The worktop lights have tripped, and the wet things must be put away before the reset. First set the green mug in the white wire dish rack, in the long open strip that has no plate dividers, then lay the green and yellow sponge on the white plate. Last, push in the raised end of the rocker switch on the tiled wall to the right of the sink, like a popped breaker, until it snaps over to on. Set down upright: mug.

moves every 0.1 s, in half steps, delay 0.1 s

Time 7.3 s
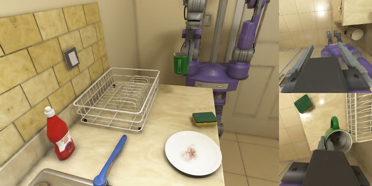C531 R549579448491599486417500555006e584524556 L643534461500600500404500529080e671524537

R428500505500498503500
R411500508
R399498510501496502500
R392498510
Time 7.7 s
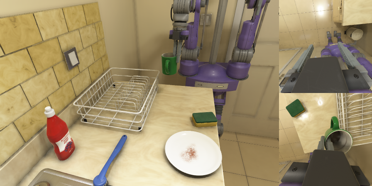C531 R531579449491599485415500553006e582525551 L643534461500600500404500529080e671524537

R391498509501498502500
R392498510500496503500
R395498511
R393498512501498502500
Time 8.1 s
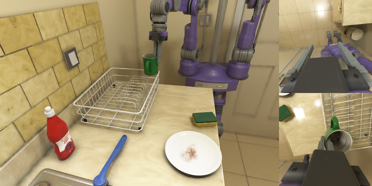C531 R507579452491598485414500551006e575527543 L642534461500600500404500529080e671524537

R393498509500496500500
R393498509
R392500510500498503500
R392504510500498503500
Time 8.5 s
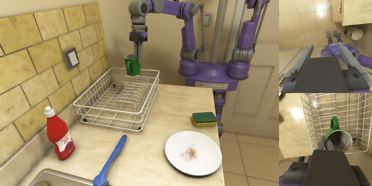C531 R483579454492599485413500549006e561533535 L642534461500600500404500529080e671524537

R396512509501496502500
R409536507
R426562506
R454580505500498503500
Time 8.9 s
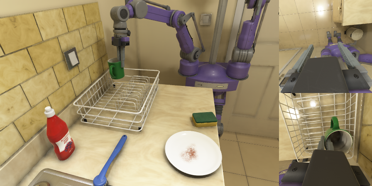C531 R463588455492599485412500548006e548543529 L642534461500600500404500529080e671524537

R480586503
R494578502
R500562500
R501546502
